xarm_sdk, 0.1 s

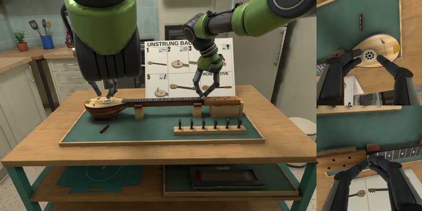R 618 32 990, 0 16 -99, -1 99 16, 1, tips 0 -11 146, 12 7 147, -12 7 147. L 599 411 1005, 0 0 -100, 35 94 0, 34, tips 0 26 145, 12 -25 146, -12 -25 147. Base. Camera -102 162 1289, 90 6 -44, 4 -100 -5
right.set_servo_cartesian([618.1, 32.0, 989.7, 170.8, 0.0, -179.4])
right.set_gripper_position(7)
right.move_thumb(0.0, -11.0, 145.9)
right.move_index(11.5, 7.2, 146.9)
right.move_middle(-11.5, 7.1, 146.9)
left.set_servo_cartesian([598.6, 410.7, 1004.9, -179.9, -0.1, 159.3])
left.set_gripper_position(229)
left.move_thumb(0.0, 26.1, 145.4)
left.move_index(11.5, -25.0, 146.4)
left.move_middle(-11.5, -24.9, 146.6)
base.move(0.0, 0.0, 0.0)

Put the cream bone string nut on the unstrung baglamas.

right.set_servo_cartesian([617.8, 31.7, 989.8, 171.3, 0.0, -179.4])
right.set_gripper_position(0)
right.move_thumb(0.0, -5.5, 144.1)
right.move_index(11.5, 1.7, 144.7)
right.move_middle(-11.5, 1.6, 144.7)
left.set_servo_cartesian([598.7, 410.6, 1004.9, -179.9, -0.1, 159.3])
left.set_gripper_position(228)
left.move_thumb(0.0, 26.2, 145.4)
left.move_index(11.5, -25.1, 146.4)
left.move_middle(-11.5, -25.1, 146.5)
base.move(0.1, 0.1, 0.0)
